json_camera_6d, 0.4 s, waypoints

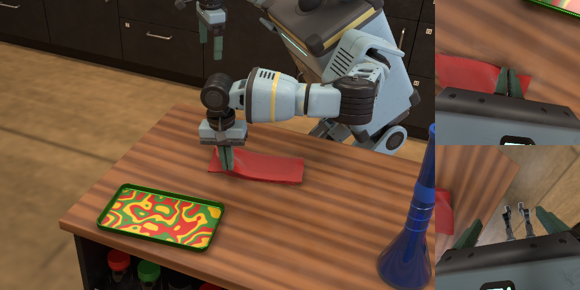R -20 -283 1600, -1 82 57, -35 -54 76, 110. L 26 49 1407, 12 83 54, -96 -3 27, 4. Camera 891, 1 -82 -57
{"right": {"position": [-0.020, -0.283, 1.600], "rotation": [-0.936, 0.194, -0.294, -0.352, -0.540, 0.765], "gripper": 0.110}, "left": {"position": [0.026, 0.049, 1.407], "rotation": [-0.244, 0.551, -0.798, -0.962, -0.032, 0.272], "gripper": 0.004}}

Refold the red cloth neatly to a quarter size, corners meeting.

{"right": {"position": [-0.020, -0.283, 1.600], "rotation": [-0.936, 0.194, -0.294, -0.352, -0.540, 0.765], "gripper": 0.110}, "left": {"position": [0.024, -0.003, 1.416], "rotation": [-0.229, 0.551, -0.803, -0.965, -0.017, 0.264], "gripper": 0.000}}
